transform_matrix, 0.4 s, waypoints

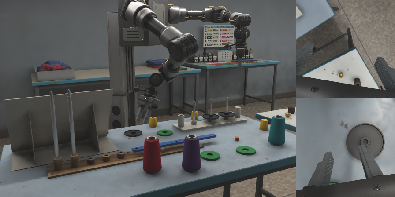R 154 -366 76, -23 -39 -89, -86 50 0, 45. L 573 262 273, 0 0 -100, 0 100 0, 110. Camera 649 -1589 485, -34 91 -22, 94 35 -2
right matrix: -0.447 -0.865 -0.227 0.154 -0.770 0.502 -0.394 -0.366 0.455 -0.001 -0.890 0.076; gripper: 0.045
left matrix: -1.000 0.000 -0.001 0.573 0.000 1.000 0.001 0.262 0.001 0.001 -1.000 0.273; gripper: 0.110

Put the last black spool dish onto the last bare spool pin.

right matrix: -0.493 -0.833 -0.251 0.106 -0.741 0.554 -0.380 -0.364 0.455 -0.001 -0.890 0.046
left matrix: -1.000 -0.002 -0.001 0.573 -0.002 1.000 0.000 0.263 0.001 0.000 -1.000 0.273
